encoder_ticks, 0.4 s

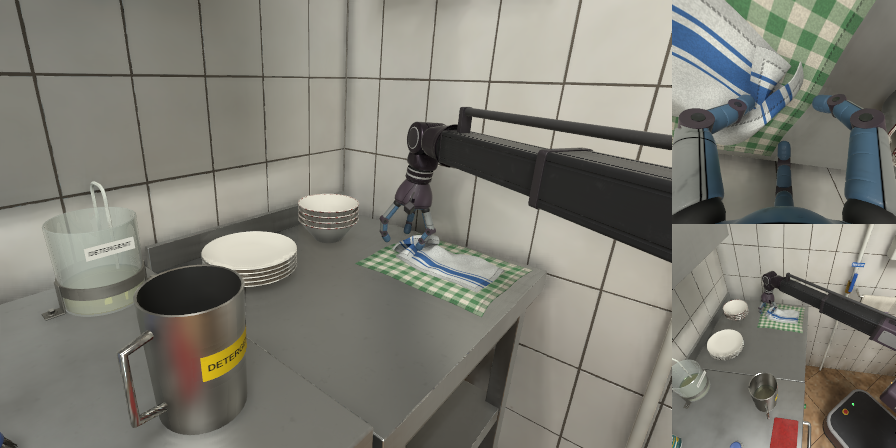R joints -14 240 240 4 -81 -26, 972 250 884, 13 10 -99, 75 64 16, 73, tips 0 -45 147, 39 22 146, -38 22 147. Torso joints 647. Camera 60 466 1254, 94 -5 -35, -4 -100 2
1887,240,240,2092,1121,1748,73,0,-45,147,39,22,146,-38,22,147,647

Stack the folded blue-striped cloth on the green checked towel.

1879,255,255,2105,1154,1770,74,0,-44,146,39,22,146,-39,23,147,647
